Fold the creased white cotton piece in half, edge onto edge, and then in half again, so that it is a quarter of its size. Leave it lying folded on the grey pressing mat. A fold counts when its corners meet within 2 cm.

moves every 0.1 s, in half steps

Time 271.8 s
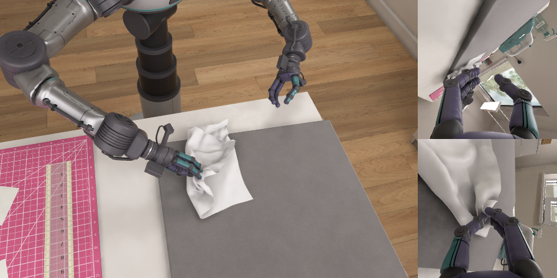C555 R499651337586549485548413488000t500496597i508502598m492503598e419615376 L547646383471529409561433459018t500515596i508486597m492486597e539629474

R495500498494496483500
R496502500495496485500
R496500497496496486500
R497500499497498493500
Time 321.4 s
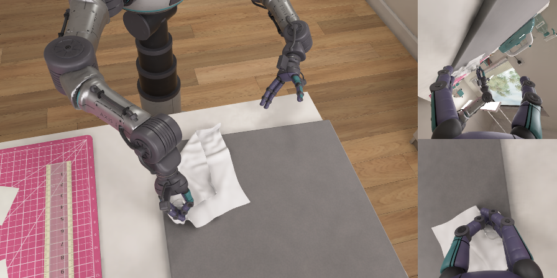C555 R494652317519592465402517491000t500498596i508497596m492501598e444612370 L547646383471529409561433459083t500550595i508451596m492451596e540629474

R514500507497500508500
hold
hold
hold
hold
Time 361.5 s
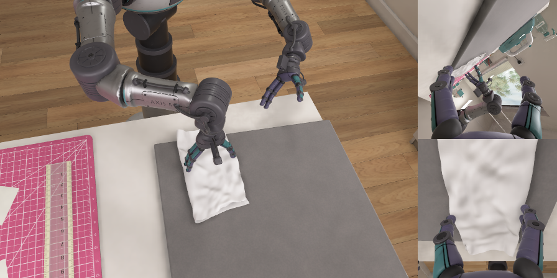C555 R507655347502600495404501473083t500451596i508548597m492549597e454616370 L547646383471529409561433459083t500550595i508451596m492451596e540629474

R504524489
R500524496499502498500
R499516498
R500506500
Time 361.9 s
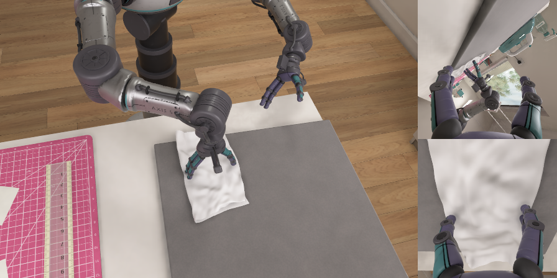C555 R507659346503600495404502473083t500451596i508548597m492549597e455617371 L547646383471529409561433459083t500550595i508451596m492451596e540629474

hold
Rm500499500
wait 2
R498490501502500499500t500503500i500498500m500497500
R498478501500498500500t500505500i500495500m500494500e500500500
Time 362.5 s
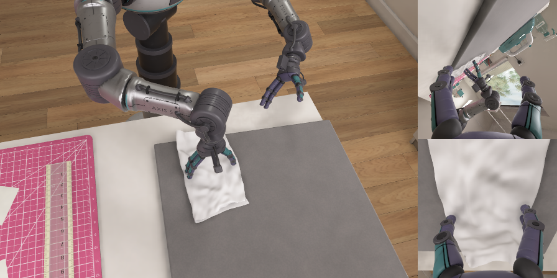C555 R507658346503600495404502473083t500452596i508548597m492548597e455617371 L547646383471529409561433459083t500550595i508451596m492451596e540629474

R500478500496486497500t500505500
R502486499494472496500t500505501i500497501m500496501
R506488499494466496500t500517502i500488502m500487502
R508488498494466496500t500500499i500499500m500499500
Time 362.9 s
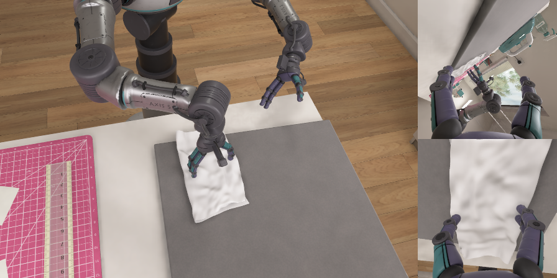C555 R508654346506600493410502457069t500461597i508541598m492540598e454616370 L547646383471529409561433459083t500550595i508451596m492451596e540629474

R508490498492466497500t500507501i500493501m500493501
R509490496491468495500t500492499i500505499m500506499
R511492495493468494500i500504499
R511492495494466496500m500505499
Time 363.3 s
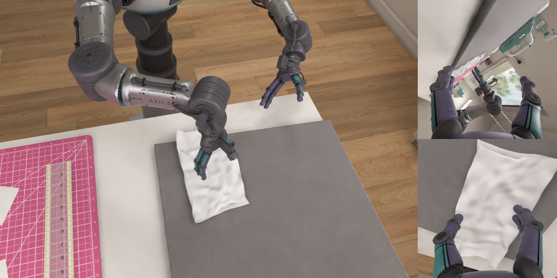C555 R510652345512599489424502435070t500459597i508540598m492540598e454615370 L547646383471529409561433459083t500550595i508451596m492451596e540629474

R512492497492466497500i500502499
R514494496491466495500t500499499
R515496493493466494500
R513496494494468496500e505506502
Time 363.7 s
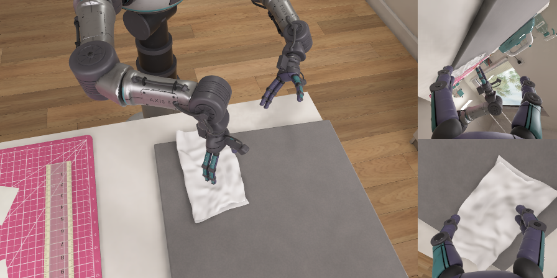C555 R513651343518598487444500417074t500457596i508542597m492542597e455615370 L547646383471529409561433459083t500550595i508451596m492451596e540629474

R514496496492468497500e505508502
R514498496492466497500
R514500491494466496500
R514500491493466494500
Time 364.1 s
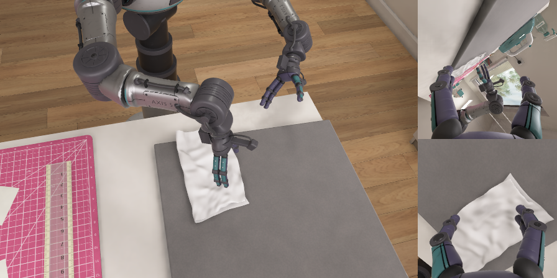C555 R516651342524596487467496406074t500457596i508542597m492542597e456616371 L547646383471529409561433459083t500550595i508451596m492451596e540629474

R513502494491468495500
R511502495492468497500
R511504495494466496500
R509506496493466494500
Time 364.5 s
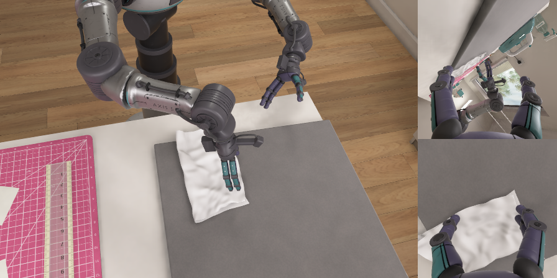C555 R519652341530595489492491401074t500457596i508542597m492542597e458616371 L547646383471529409561433459083t500550595i508451596m492451596e540629474

R507506497491468495500
R505506497492466497500
R504508498494466496500
R502510499494470496500
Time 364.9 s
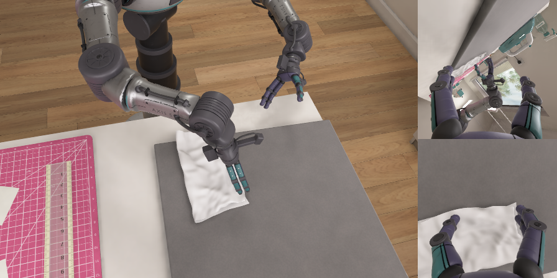C555 R521653340535593492517485403074t500457596i508542597m492542597e458617371 L547646383471529409561433459083t500550595i508451596m492451596e540629474

R502514499496482497500
R502518499
R500516500e503514501
R500512500
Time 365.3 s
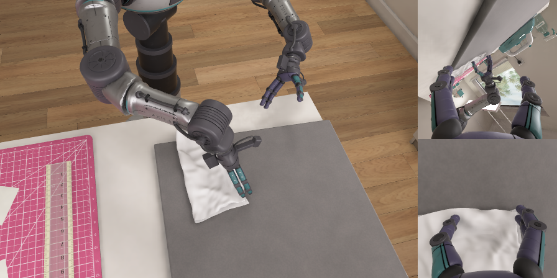C555 R521657340537593494525484405074t500457596i508542597m492542597e458619371 L547646383471529409561433459083t500550595i508451596m492451596e540629474

R500508500
hold
hold
R500506500505500502500
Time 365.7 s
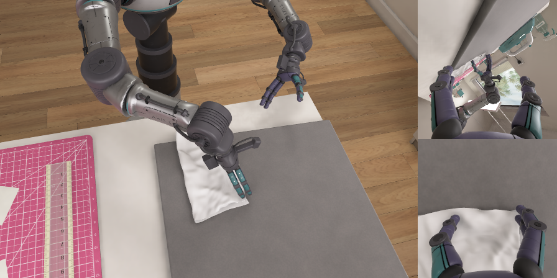C555 R521657340537593494525484404074t500457596i508542597m492542597e458619371 L547646383471529409561433459083t500550595i508451596m492451596e540629474

R500508500511500504500
R500508500513500505500t500500501
R500508500512500503500
hold
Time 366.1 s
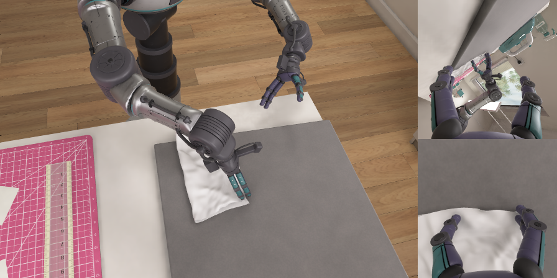C555 R521659340535594503525494403073t500458596i508542597m492542597e463619373 L547646383471529409561433459083t500550595i508451596m492451596e540629474

R500504500501500502500
Rt500498500
hold
hold
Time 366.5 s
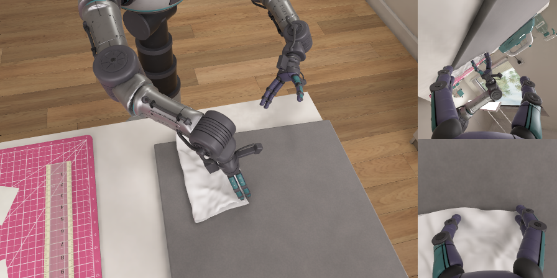C555 R521659340534594504525495403073t500458597i508542597m492542597e463619373 L547646383471529409561433459083t500550595i508451596m492451596e540629474

R502502499500496500500t500494499i500503500m500503500
R505502496500494500500t500493499
R506502493498494501500i500503500
R504502494498496501500t500496499
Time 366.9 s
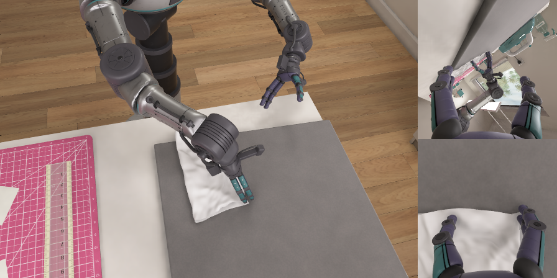C555 R522659339534594506529496405082t500452596i508546597m492545597e467619374 L547646383471529409561433459083t500550595i508451596m492451596e540629474

R502502495
R501500497500498500500t500499499
R500500500
Rt500501500
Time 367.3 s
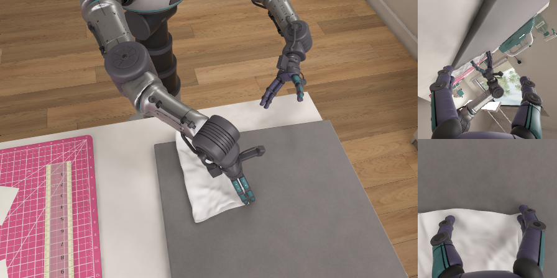C555 R522659338534594507530496405083t500450595i508546597m492545597e468618375 L547646383471529409561433459083t500550595i508451596m492451596e540629474

Rt500502501
Rt500503501
R500500500497500499500
R499496503492500497500t500503501
R496494506489500496500t500504501
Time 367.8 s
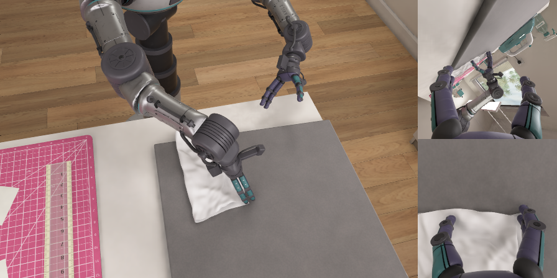C555 R522659338534594504530493405083t500452595i508546597m492545597e466619374 L547646383471529409561433459083t500550595i508451596m492451596e540629474

hold
hold
hold
R495498504495506498500t500504501i500497500m500497500
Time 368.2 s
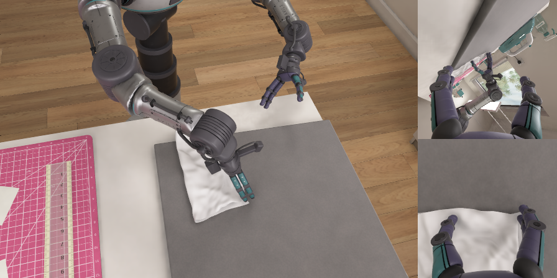C555 R522658339535594502530490405081t500454596i508546597m492545597e463619373 L547646383471529409561433459083t500550595i508451596m492451596e540629474

R493496510490510498500t500506501i500495500m500496500
R493500512495512498500t500505500m500496500
R495504509503512501500t500503500i500496500m500496500
R499506503512506503500t500502500i500497500m500497500
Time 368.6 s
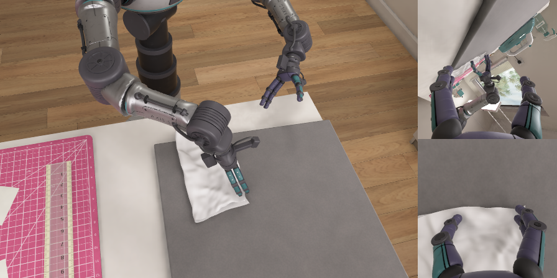C555 R520658341536593496522487403069t500460596i508541597m492541597e457619371 L546646383471529409561433459083t500550595i508451596m492451596e540629474

R502508499517502503500t500500501
Rt500510501i500491501m500491501
R502502499503500501500t500522499i500482500m500482500
R503502496t500530495i500476498m500476498
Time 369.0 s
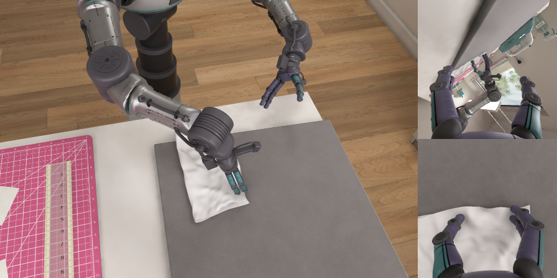C555 R520658341534594503521496402054t500467597i508532598m492532598e461619372 L546646383471529409561433459083t500550595i508451596m492451596e540629474

R505504491t500520497i500486498m500486498
R507504488t500503499i500496499m500494499
R507502488t500503500i500493499m500489499
Rt500502500i500494500m500493500
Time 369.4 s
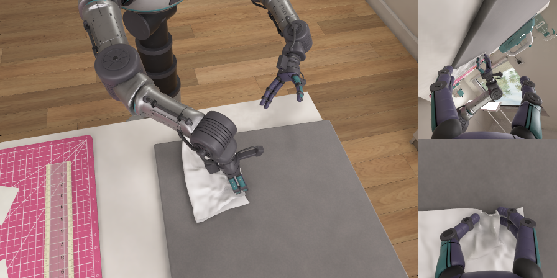C555 R521659338534594503521495402022t500484595i508518596m492517596e465619373 L547646383471529409561433459083t500550595i508451596m492451596e540629474

Rt500501500i500496500m500496500
Rt500500501i500498500
hold
Rt500499501i500500501m500498501
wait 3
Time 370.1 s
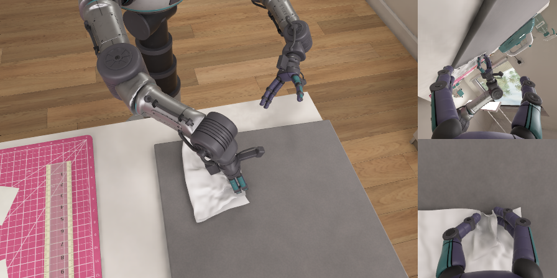C555 R521659338534594503521495402017t500485596i508513597m492515596e465618373 L547646383471529409561433459083t500550595i508451596m492451596e540629474

R502502495500496500500
R504502489500494500500t500497500i500502500m500501500
R504502489t500493500i500508500m500508501
R503500492t500490500i500511500m500513501
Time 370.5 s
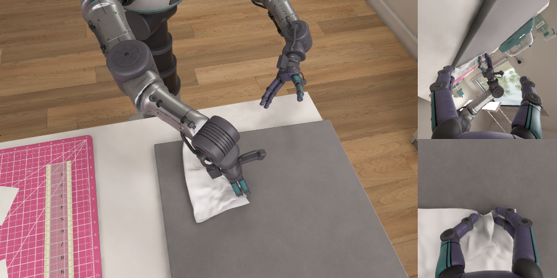C555 R522659336534594503524495403024t500481596i508517597m492515596e469618375 L547646383471529409561433459083t500550595i508451596m492451596e540629474

R501502493502502499500t500491500m500512501
R500502496t500493500m500511501
Rt500495500i500503500m500510501
Rt500496500m500509501
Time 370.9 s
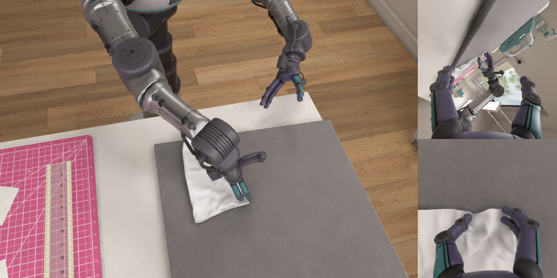C555 R522659335534594504523496403039t500473596i508524597m492523596e472617376 L547646383471529409561433459083t500550595i508451596m492451596e540629474

Rm500508500
Rm500507500
Rm500506500
Rt500503500i500497499m500498500
Rt500508499i500494499m500493500
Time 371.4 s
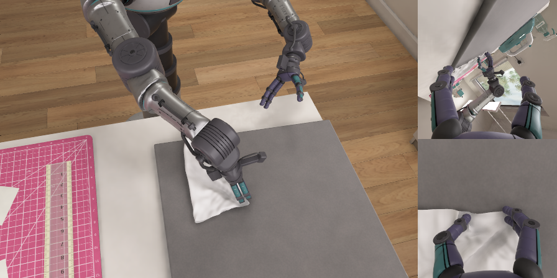C555 R522659335534594504523496403042t500472596i508525597m492527596e472617376 L547646383471529409561433459083t500550595i508451596m492451596e540629474

R500500500m500492500
R498494501t500507500i500495500m500492500
R499486503m500493500
R499484503i500497500
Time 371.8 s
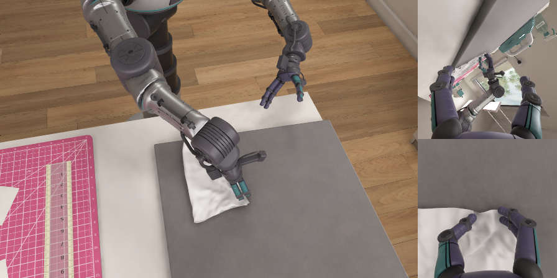C555 R522657335534594504523496403027t500481595i508518596m492520596e471617376 L547646382471529409561433459083t500550595i508451596m492451596e540629474

R499486503t500496501i500504501m500502501
Rt500493501i500507501m500506501
Rt500494500m500506500
Ri500504500
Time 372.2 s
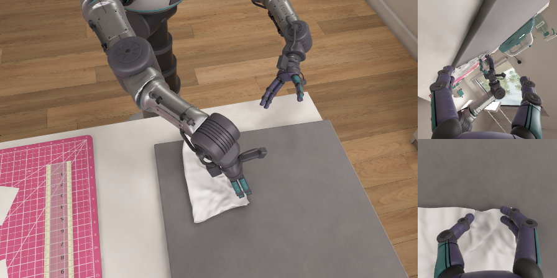C555 R522656336534594504523496403036t500476596i508523597m492523597e470616375 L547646383471529409561433459083t500550595i508451596m492451596e540629474

hold
R498498501t500499500i500502500m500502500
R498498505503498496500t500495500i500505500m500505500
R497498508504498494500t500492500i500508500m500508500
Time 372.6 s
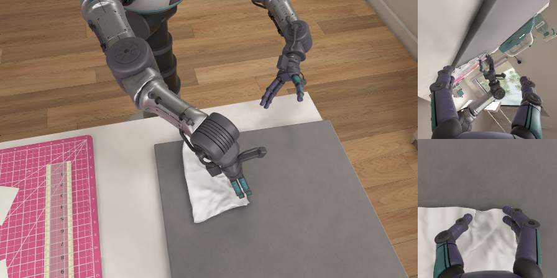C555 R522656336535593505523496403041t500473596i508526597m492526597e469616375 L547646383471529409561433459083t500550595i508451596m492451596e540629474

R495500509t500490500i500510500m500510500
R496502511t500492500i500508500m500508500
R499508507
R499512503
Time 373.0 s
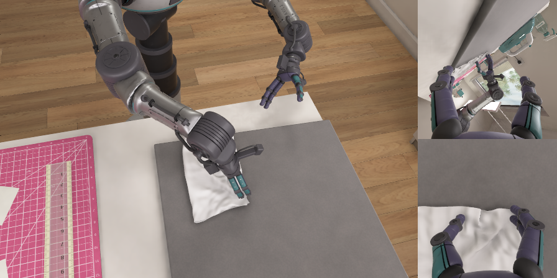C555 R521656338537593506523497403061t500464596i508536597m492536597e465617373 L547646383471529409561433459083t500550595i508451596m492451596e540629474

R500514500
R500514500
hold
hold
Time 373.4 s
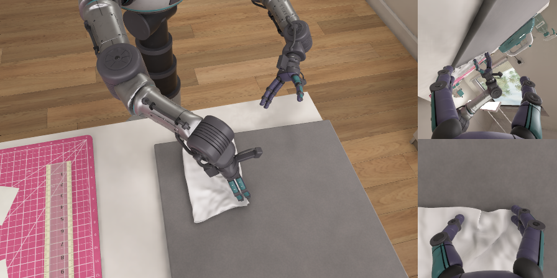C555 R521659338537593506524496403062t500463596i508536597m492537597e465618373 L547646383471529409561433459083t500550595i508451596m492451596e540629474

hold
R499502503502498499500t500498500i500502499m500501500
R497504508t500495500i500505499m500505500
R496504511503498501500t500492500i500508500m500510500
R496504511501496502500t500488500i500511500m500513500
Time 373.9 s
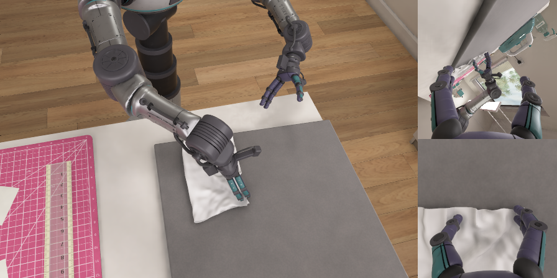C555 R521659339537593507525497403071t500459596i508541597m492542596e463619373 L546646383471529409561433459083t500550595i508451596m492451596e540629474

R495504509501496502500t500488499m500512499
R495504509503496501500t500491498m500508498
R496504506500498500500m500501499
Rm500499500e496512500
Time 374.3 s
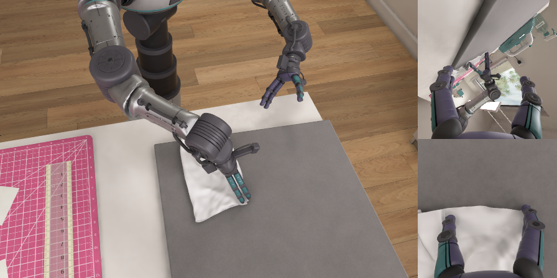C555 R520659341537593508527498404083t500450596i508549597m492553595e461619372 L547646383471529409561433459083t500550595i508451596m492451596e540629474

Rm500498501
Rm500498501
Rm500497501
Rt500499499
Rt500501500m500496502
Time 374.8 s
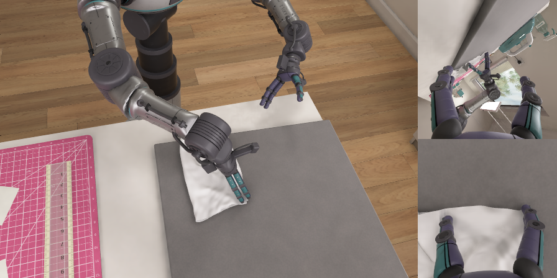C555 R520659341537593508527497404083t500447595i508549597m492553595e461620372 L547646383471529409561433459083t500550595i508451596m492451596e540629474

Rm500495502
R499500503t500502501m500494503
R498490501t500502501m500493503
R498478501t500502501
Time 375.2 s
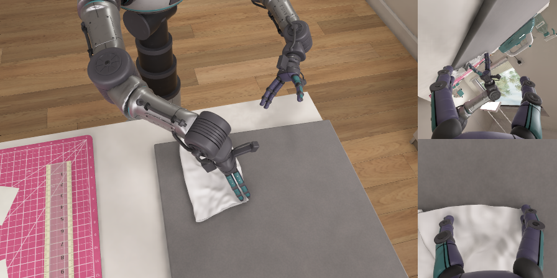C555 R520658341537593508527497404083t500449595i508549597m492549597e461620372 L547646383471529409561433459083t500550595i508451596m492451596e540629474

R499470503m500497501
R498468505m500501499
R499478503m500502499
hold
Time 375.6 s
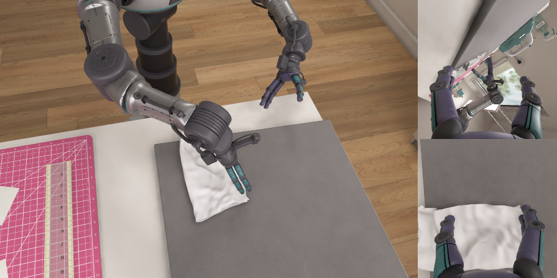C555 R520653342537593508527498404083t500450596i508549597m492548597e460617372 L547646383471529409561433459083t500550595i508451596m492451596e540629474

hold
hold
R496494515499498503500t500504500i500496500m500497500
R494490529498498505500t500508500i500493500m500494500
R493490532498498505500t500510500i500490500m500491500
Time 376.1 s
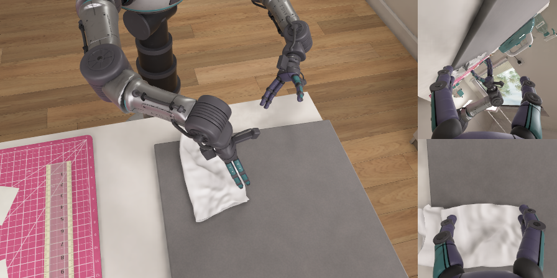C555 R519652345535594508528497404080t500454596i508545597m492545597e458617371 L547646383471529409561433459083t500550595i508451596m492451596e540629474

R494492529500496504500t500511500i500490500m500490500
R494496529501496506500t500503501i500498500m500499500
R493500528499496507500t500505501i500496501m500497501
R495504522498496505500t500497500i500498500m500499500
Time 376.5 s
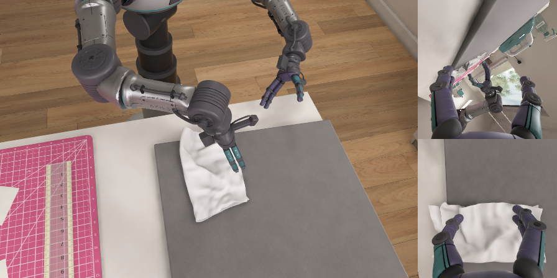C555 R517651351530595508531498405065t500462597i508538597m492539598e455617371 L547646383471529409561433459083t500550595i508451596m492451596e540629474

R495508518498498505500t500501499i500497499m500497499
R496512515498498505500t500502499i500498499
R498516514498496505500t500502500i500500499m500502500
R501522511499496507500t500505500i500496500m500497500
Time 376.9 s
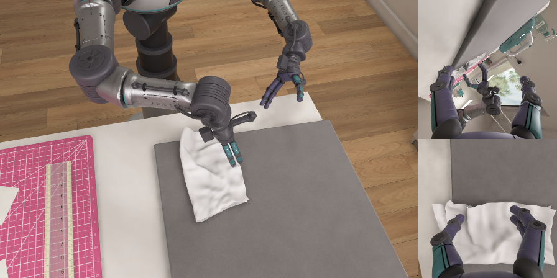C555 R517654354526596507533498406061t500463596i508535596m492537597e454617370 L547646383471529409561433459083t500550595i508451596m492451596e540629474

R502526508t500499500i500500501m500498500
R500522504499498503500t500501500i500499501m500499500
R498516501i500502500m500499500
R500510500i500501500
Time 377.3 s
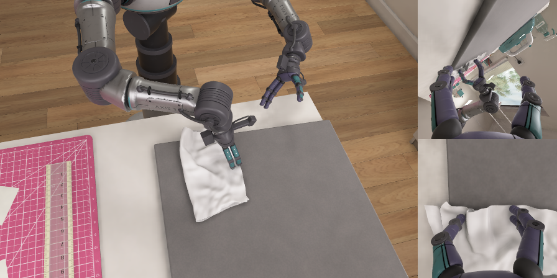C555 R517658355523597507535498406059t500465596i508534597m492535597e455619371 L547646383471529409561433459083t500550595i508451596m492451596e540629474

hold
hold
R497502504t500498500i500502500m500502500
R496504506503498501500t500494500i500506500m500506500
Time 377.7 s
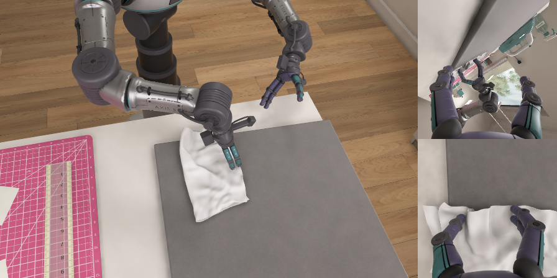C555 R517659356523597507535498406061t500464596i508536597m492537597e454619371 L547646383471529409561433459083t500550595i508451596m492451596e540629474

R494504507t500491500i500509500m500510500
R495502509t500492500m500510500
R496502506500498500500m500509499
R497502504
